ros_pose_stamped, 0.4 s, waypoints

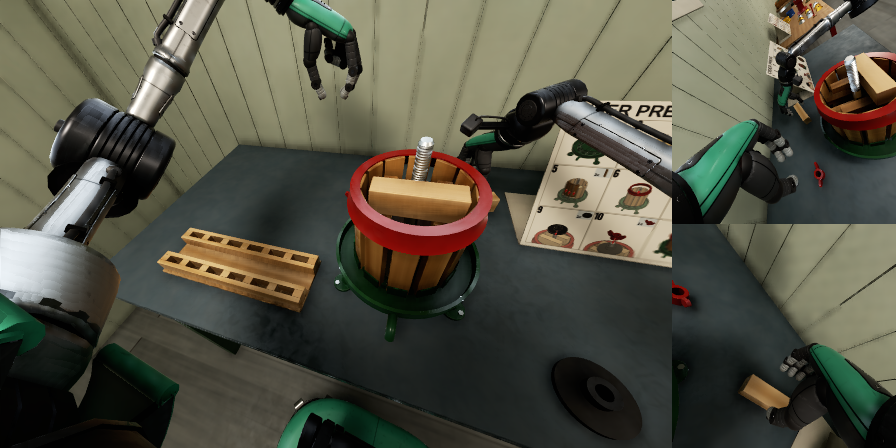R 708 -60 104, -7 -5 -100, 89 44 -9, 56, tips 15 11 125, 21 82 126, 4 82 125, -13 83 122, -27 85 109. L 608 230 321, 0 0 -100, -42 91 0, 26, tips 14 -22 124, 24 -62 125, 7 -62 125, -10 -42 56, -21 -41 51. Base. Camera 177 35 467, 60 32 -74, 38 -92 -9
right_pose: {position: {x: 0.7076, y: -0.0598, z: 0.1038}, orientation: {x: -0.529, y: -0.848, z: 0.041, w: 0.018}}
right_gripper: {position: 0.0560}
right_thumb: {thumb_x: 0.0145, thumb_y: 0.0112, thumb_z: 0.1248}
right_index: {index_x: 0.0213, index_y: 0.0823, index_z: 0.1260}
right_middle: {middle_x: 0.0037, middle_y: 0.0821, middle_z: 0.1254}
right_ring: {ring_x: -0.0127, ring_y: 0.0826, ring_z: 0.1215}
right_little: {little_x: -0.0274, little_y: 0.0845, little_z: 0.1092}
left_pose: {position: {x: 0.6082, y: 0.2298, z: 0.3214}, orientation: {x: -0.213, y: 0.977, z: 0.002, w: 0.002}}
left_gripper: {position: 0.0257}
left_thumb: {thumb_x: 0.0144, thumb_y: -0.0217, thumb_z: 0.1240}
left_index: {index_x: 0.0241, index_y: -0.0624, index_z: 0.1250}
left_middle: {middle_x: 0.0068, middle_y: -0.0622, middle_z: 0.1250}
left_ring: {ring_x: -0.0099, ring_y: -0.0423, ring_z: 0.0560}
left_little: {little_x: -0.0212, little_y: -0.0411, little_z: 0.0513}
base: {forward: 0.0000, left: 0.0000, turn_left: 0.000}

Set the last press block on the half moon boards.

right_pose: {position: {x: 0.7042, y: -0.0584, z: 0.0406}, orientation: {x: -0.529, y: -0.847, z: 0.041, w: 0.017}}
right_gripper: {position: 0.0564}
right_thumb: {thumb_x: 0.0146, thumb_y: 0.0109, thumb_z: 0.1248}
right_index: {index_x: 0.0213, index_y: 0.0824, index_z: 0.1260}
right_middle: {middle_x: 0.0037, middle_y: 0.0823, middle_z: 0.1254}
right_ring: {ring_x: -0.0127, ring_y: 0.0824, ring_z: 0.1215}
right_little: {little_x: -0.0273, little_y: 0.0845, little_z: 0.1093}
left_pose: {position: {x: 0.6078, y: 0.2299, z: 0.3212}, orientation: {x: -0.213, y: 0.977, z: 0.002, w: 0.002}}
left_gripper: {position: 0.0259}
left_thumb: {thumb_x: 0.0146, thumb_y: -0.0219, thumb_z: 0.1240}
left_index: {index_x: 0.0241, index_y: -0.0631, index_z: 0.1250}
left_middle: {middle_x: 0.0068, middle_y: -0.0627, middle_z: 0.1250}
left_ring: {ring_x: -0.0100, ring_y: -0.0425, ring_z: 0.0556}
left_little: {little_x: -0.0213, little_y: -0.0411, little_z: 0.0515}
base: {forward: 0.0001, left: 0.0000, turn_left: 0.000}
